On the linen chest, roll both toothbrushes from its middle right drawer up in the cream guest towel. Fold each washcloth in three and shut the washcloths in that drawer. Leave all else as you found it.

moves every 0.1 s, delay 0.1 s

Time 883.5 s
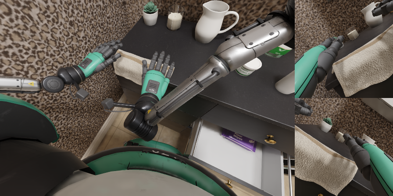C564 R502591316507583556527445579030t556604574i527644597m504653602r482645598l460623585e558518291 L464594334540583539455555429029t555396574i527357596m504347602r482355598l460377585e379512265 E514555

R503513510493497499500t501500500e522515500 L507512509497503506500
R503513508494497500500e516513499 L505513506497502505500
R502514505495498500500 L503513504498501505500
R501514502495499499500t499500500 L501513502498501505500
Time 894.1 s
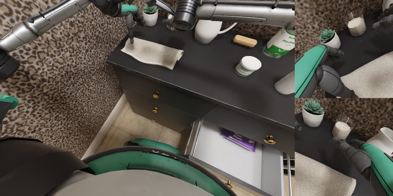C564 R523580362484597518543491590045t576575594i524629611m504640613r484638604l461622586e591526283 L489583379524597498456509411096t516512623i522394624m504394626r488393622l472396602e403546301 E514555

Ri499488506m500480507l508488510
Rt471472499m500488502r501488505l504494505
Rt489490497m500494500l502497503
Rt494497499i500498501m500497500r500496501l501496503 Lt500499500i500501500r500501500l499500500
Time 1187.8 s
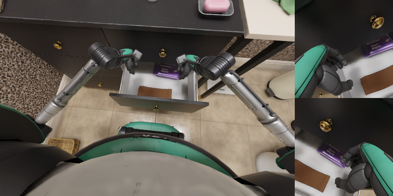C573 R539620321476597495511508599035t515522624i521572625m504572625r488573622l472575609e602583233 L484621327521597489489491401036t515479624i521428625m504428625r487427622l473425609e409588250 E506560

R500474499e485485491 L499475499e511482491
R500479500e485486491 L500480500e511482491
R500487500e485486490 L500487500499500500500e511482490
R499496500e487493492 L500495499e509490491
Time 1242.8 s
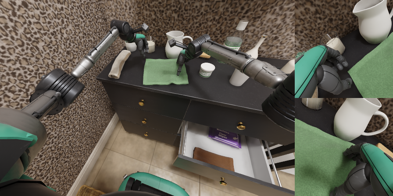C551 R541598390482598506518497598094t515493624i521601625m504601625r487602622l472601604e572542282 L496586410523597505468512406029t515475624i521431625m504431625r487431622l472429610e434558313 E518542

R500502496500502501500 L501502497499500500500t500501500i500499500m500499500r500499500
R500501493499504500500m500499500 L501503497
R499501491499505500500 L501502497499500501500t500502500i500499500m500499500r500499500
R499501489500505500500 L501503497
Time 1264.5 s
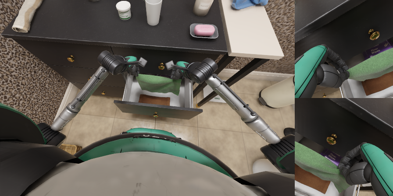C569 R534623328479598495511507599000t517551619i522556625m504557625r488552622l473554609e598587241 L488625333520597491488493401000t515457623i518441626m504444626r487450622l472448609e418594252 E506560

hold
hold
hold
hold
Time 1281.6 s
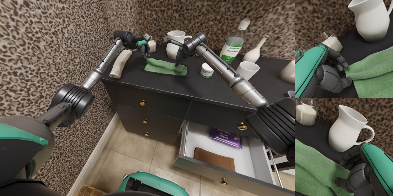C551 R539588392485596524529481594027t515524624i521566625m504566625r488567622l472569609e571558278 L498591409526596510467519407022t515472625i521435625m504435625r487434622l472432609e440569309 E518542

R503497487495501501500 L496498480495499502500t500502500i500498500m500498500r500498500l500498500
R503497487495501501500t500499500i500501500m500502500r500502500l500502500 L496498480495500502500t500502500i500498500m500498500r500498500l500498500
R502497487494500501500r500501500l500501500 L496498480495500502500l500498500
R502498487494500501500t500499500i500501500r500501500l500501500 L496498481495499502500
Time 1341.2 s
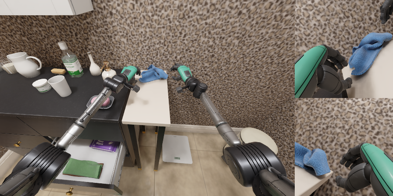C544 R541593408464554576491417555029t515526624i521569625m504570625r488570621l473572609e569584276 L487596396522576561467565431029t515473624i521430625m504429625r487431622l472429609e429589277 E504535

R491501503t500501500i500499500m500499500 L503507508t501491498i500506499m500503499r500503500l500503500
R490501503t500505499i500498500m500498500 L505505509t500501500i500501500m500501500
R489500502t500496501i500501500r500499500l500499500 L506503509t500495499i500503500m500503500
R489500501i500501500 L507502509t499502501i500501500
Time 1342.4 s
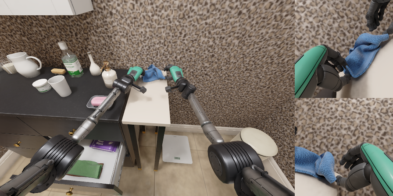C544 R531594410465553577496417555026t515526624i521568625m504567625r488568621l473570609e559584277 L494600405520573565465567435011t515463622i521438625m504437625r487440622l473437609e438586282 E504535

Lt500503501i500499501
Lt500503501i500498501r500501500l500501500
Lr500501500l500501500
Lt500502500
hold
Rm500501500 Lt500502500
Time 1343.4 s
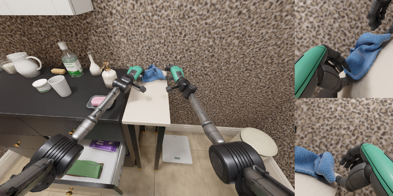C544 R532594410465553577496417555027t515526624i521568625m504568625r488568621l473571609e559584277 L493599405520573565465568435020t515470624i521435625m504435625r487437622l473435609e438586283 E504535

R508499498 L499496502501502501500t500507500i500493500m500494500r500492500l500491500
R507499498t500498500i500502500m500502500r500502500l500502500 L500498500501504503500t500501500i500499500m500499500r500498500l500496500
R505500498 L500499500501506505500t500505500i500495500m500495500r500495500l500494500
R503501498t500498500i500502500m500502500r500502500l500502500 L501499499501508506500t500503500i500498500m500498500r500498500l500498500
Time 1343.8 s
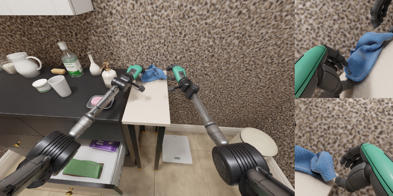C544 R535594410465553577496417555031t515524624i521570625m504570625r488571621l473573609e562584276 L493598406520573565461567437032t515477624i521429625m504430625r487429622l472427609e435584284 E504535

R503504497i500501500 L500499499501508506500t500503500i500497500m500497500r500497500l500497500
R502506497t500498500i500501500 L501500499501507506500
R501506498 L501499499501506505500
R501505499 L501499498500504503500
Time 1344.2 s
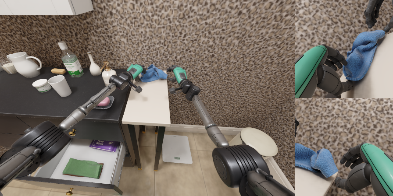C544 R537596409465553577496417555035t515522624i521572625m504572625r488572621l473574609e562585275 L494598405520574564449564443038t515480624i521427625m504426625r487426622l472424609e429577288 E504535

R500502499
L501500499
hold
hold
R500500503 Li500501500m500501500r500501500l500501500
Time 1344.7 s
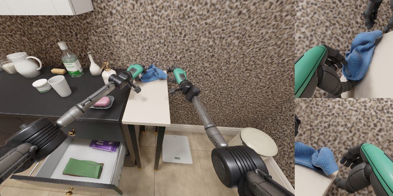C544 R537597408465553577496417555035t515522624i521572625m504572625r488572621l473574609e561586275 L494598405521574564447563444039t515480624i521426625m504426625r487426622l472424609e426574289 E504535

R500500507t500501500 L500500500t500498500i500502500m500502500r500502500l500502500
R499499509 Lt501495500m500501500r500506500l500506500
R499498508r500499500l500499500 L500501500t501489498i500505499m500502499
R497496505t501505499i500498500m500499500 Lt501483496i500509498m500504499r500505500l500505500
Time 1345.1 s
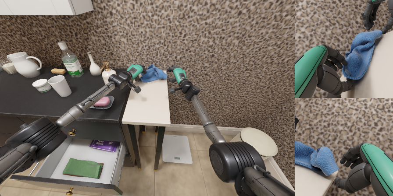C544 R537597411465553577496417555035t515522624i521572625m504572625r488572621l473574609e559583278 L494598405521574564447563444035t515478624i521428625m504428625r487428622l472426609e426574289 E504535

R496494503t500502500m500498500r500498500 L500501499t502478493i500512497m500507498r500503500l500503500
R494494501t500503500i500499500m500499500l500498500 Lt502482495i500510498m500506499r500503500l500503500
R493495500t500507499i500497499m500498499r500498500l500498500 Lt501488496i500508498m500506499r500503500l500503500
R492497498t500500501i500499500m500499500r500497500l500496500 L499500499t500494499m500504500r500504500l500504500
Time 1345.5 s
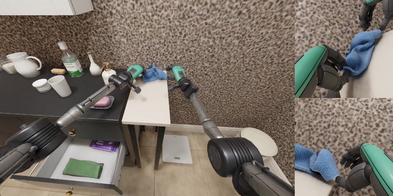C544 R535595412465553577496417555030t515525624i521570625m504570625r488570621l473573609e558581280 L494599405521574564447563444005t517456619i521440623m504434623r487434622l472431609e426574289 E504535

R492498497t500504499i500497500m500498500r500495500l500495500 L499501498i499506499m500504500r500504500l500504500
R492498496t500498501i500500501r500499500l500498500 L499501498r500504500l500504500
R493499496t500503499m501500500r500497500l500497500 L499501498t500492497i499509498m500504500r500503500l500504500
R496500496t501511497i500495498m500498499 L498501499r500503500
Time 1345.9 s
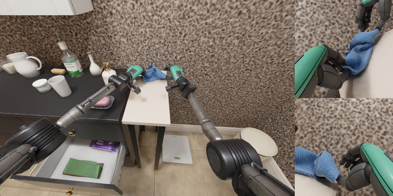C544 R531594411465553577496417555024t515529624i521568625m504569625r488566621l473568609e557583278 L493599405521574564447563444001t517455620i520439624m504439623r487438622l472436609e426575289 E504535

R498501496t500503500i500495500m500496500r500495500l500495500 L498501499t501488495i500511497m500504499l500502500
R499501497t500501501m500495500r500495500l500495500 L498501498t502486494i500513496m500503499r500503500l500502500
R500503497t499498502i500496501m500495501r500495500l500494500 L499501498t502485493i500514495m500503499l500502500
R500503497t500501501i500495500m500496501r500495500l500495500e503503498 L499501498t502484492i499515495m500503499r500502500l500502500
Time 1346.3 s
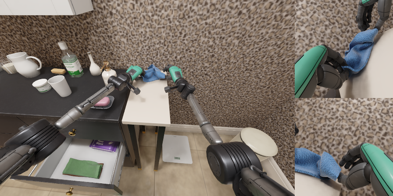C544 R530595410465553577496417555017t515533624i521564625m504565625r488562621l473564609e558584277 L493600404521574564447563444000t516455620i521440625m504443623r487442622l472440609e425575288 E504535

R500503498t500503500i500494500m500496500 L499501498t502483492r500502500l500502500
R501501499t500504500i500495500m500495500 L499501499t502484493
Rt500506498i500497499m500498499r500497500l500497500 Lm500502500r500502500l500502500
Rt501512496i500494498m500496499r500496500l500496500 Lt502486494
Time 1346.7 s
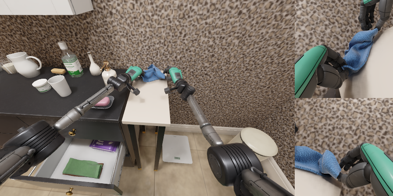C544 R530596409465553577496417555009t515535624i521558626m504560625r488557621l473559609e558585276 L492600403521574564447563444000t516454620i520439625m504445622r487444622l472442609e425576288 E504535

Rt500503500i500497500m500496500r500497500l500498500 Lt502485493i500517494
Ri500498501r500495500l500494500 Lt502482491i500519493m500503499r500501500l501501500
Rt499498502i500497501m500496501r500495500l500494500
Rt500502501i500495500m500495500r500495500l500494500 Lt502481490r500501500l500501500
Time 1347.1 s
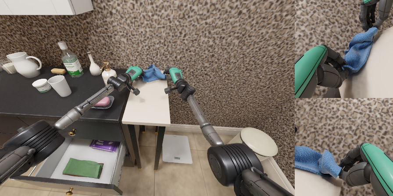C544 R530596409465553577496417555000t515540624i521554625m504555625r488553622l472555610e558585276 L492600403521574564447563444000t516454621i520439625m504446622r487446622l472444609e425575288 E504535

Rt500504501i500494499m500495500r500496500 Ll500501500
Rt500505500i500494498m500494499 Li499520493r500501500
Rt500507500 Ll500501500
Rt501509497i499494498m500498499 Li500520493
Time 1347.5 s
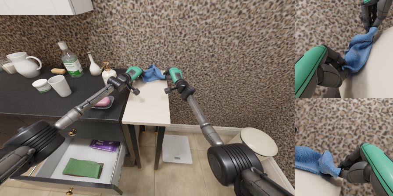C544 R530596409465553577496417555000t514540626i522551626m504550626r487548622l472549610e558585276 L492600403521574564447563444000t516453620i520439626m504448622r487447622l472445609e425575288 E504535

Rt503522491i498487495m501494497 Lm501502500
Rt504534484i497481491m501491495 Lt503481490r500501500
Rt504534484i497481491m501490495 Ll500501500
Li497519492
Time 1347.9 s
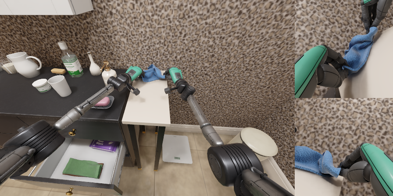C544 R530596409465553577496417555000t514544625i522548625m504548625r488547622l472549610e558585276 L492600403521574564447563444000t516452620i523440626m505448623r487447622l472445609e425575288 E504535

hold
hold
Lt504482491
Rt505532484
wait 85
R500498500t505528486i497484492m499491495r500501500l500501500
R501497501t503517493i498490496m499494497
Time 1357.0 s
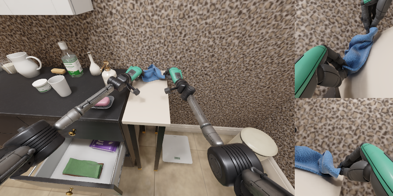C544 R530596409465553577496417555000t514546625i522549625m505549626r488547622l472549610e558585276 L492600403521574564447563444000t514451620i520440626m505448623r487448622l472446609e425575288 E504535

R503496502t502498499i499502500m499504499r500507500l500507500
R504496503t502495500i500502500m500503499r500504500l500504499
R505497502500499500500t502489500i499507499m500507500r500507500l499510500
R507499500500498500500t502495501i499502500m500502501r500502500l500502500
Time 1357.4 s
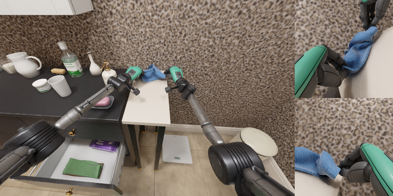C544 R531594410465553577496417555000t514545624i522552626m504551625r488552622l473554609e559584277 L492600403521574564447563444000t514451620i520440626m505448623r487448622l472446609e425575288 E504535

R509500499500496500500t501492500i500507500m501506500r500507500l500506500
R511499499500495500500t500497500i500503500m501503500r500504500l501502500
R510499498500495501500t500492500i500508500m500509500r500508500l500507500
R508500497500495501500t500498500i500502500m500503500r500502500l500503500
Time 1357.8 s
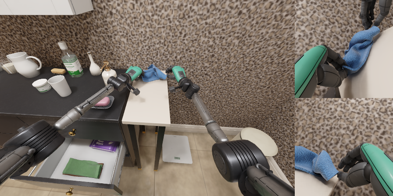C544 R535594410462553576493417555006t515536624i521558625m504557625r487558622l473560609e562583278 L492600403521574564447563444000t514451620i520440626m505448623r487448622l472446609e425575288 E504535

R506501497500494500500t500494500i500506500m500507500r500506500l500507500
R505501496500494500500t500491500i500508500m500508500r500509500l500509500
R503501496500496500500m500508500
R502502497500497500500
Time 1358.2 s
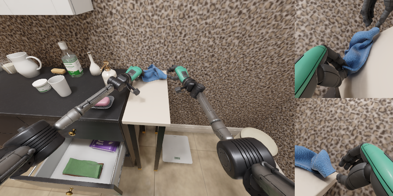C544 R537594409455553572489417554021t515529624i521565625m504565625r487565622l473568609e565581279 L492600403521574564447563444000t514451620i520440626m505448623r487448622l472446609e425575288 E504535

Ri500502500
hold
hold
hold
hold
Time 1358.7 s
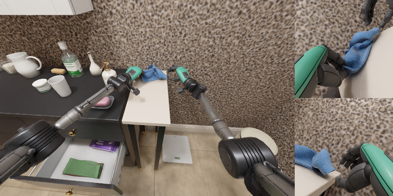C544 R537595408454553571488417554031t515524624i521570625m504570625r487570622l473572609e566581279 L492600403521574564447563444000t514451620i520440626m505448623r487448622l472446609e425575288 E504535

hold
hold
hold
hold
hold
hold
hold
hold
hold
hold
R500499499
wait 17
R498500502
R496500503
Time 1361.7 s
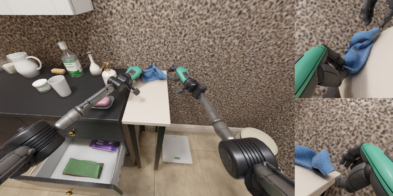C544 R537595408454553571488417554031t515524624i521570625m504570625r487570622l473572609e566581279 L492600403521574564447563444000t514451620i520440626m505448623r487448622l472446609e425575288 E504535

R494499504
R493500505
R492499505
R492499504
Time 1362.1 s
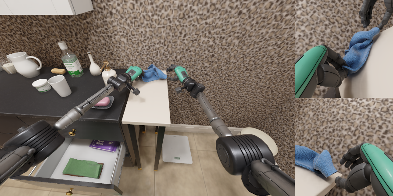C544 R535595409453552571488416554031t515524624i521570625m504570625r487570622l473572609e564579281 L492600403521574564447563444000t514451620i520440626m505448623r487448622l472446609e425575288 E504535

R493500503
R492500502
R492499501
R493500500
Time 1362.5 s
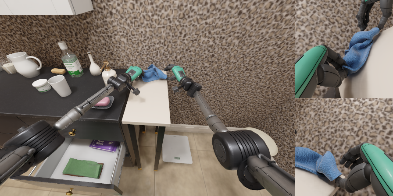C544 R532595411453552571488416554031t515524624i521570625m504570625r487570622l473572609e561577283 L492600403521574564447563444000t514451620i520440626m505448623r487448622l472446609e425575288 E504535

hold
hold
R500499500
hold
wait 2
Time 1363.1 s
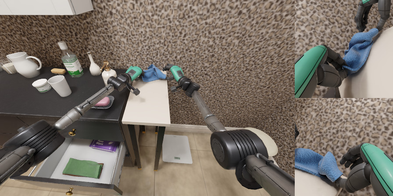C544 R530595411453553571488417554031t515524624i521570625m504570625r487570622l473572609e560577283 L492600403521574564447563444000t514451620i520440626m505448623r487448622l472446609e425575288 E504535

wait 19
R500500499501500501500t500502500i500498500m500498500r500498500l500498500
R500501498503500502500t500505499i500497499r500494500l500494500
R501501497504500502500t500502500i500498500m500498500r500498500l500498500
R501500497504500502500t500503500i500498500r500495500l500495500
R500500497504500502500t501511498i499494499m500497499
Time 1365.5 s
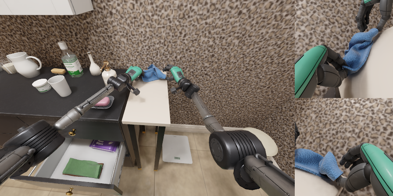C544 R530595410452549573490415551026t515527624i521567625m504568625r487566622l472568609e559577283 L492600403521574564447563444000t514451620i520440626m505448623r487448622l472446609e425575288 E504535

R500500497504500503500t500503500i500496500m500495500r500495500l500495500
R500501498504500502500t500502500i500496500r500496500e501498501
R500501498503500501500t499499502i500498501m500496501r500495500l500496500
R501501498t500501501i500496500m500495500r500497500
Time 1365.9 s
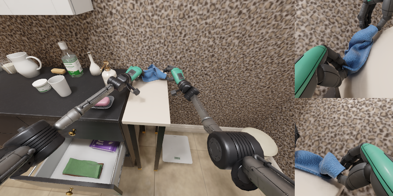C544 R530595410451543576493411546016t515532624i521563625m504564625r487562622l472564609e558577283 L492600403521574564447563444000t514451620i520440626m505448623r487448622l472446609e425575288 E504535

R500501498t500503500i500495500m500495500r500496500l500496500
R500501499t500506500i500495500m500495500
R500502499t501512496i500495498m500497498r500496500l500496500
Rt502522492i499490496m500494497r500496500l500496500
